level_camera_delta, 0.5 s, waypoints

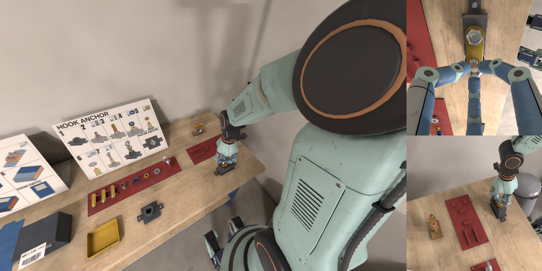R 100 559 342, 0 100 0, -1 0 -100, 14, tips 0 -15 146, 14 7 146, -13 8 145. Base. Camera 675, 0 75 66, 100 0 0

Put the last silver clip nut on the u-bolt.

R500511500500500500486t500509495i488493494m512493493 B500500500
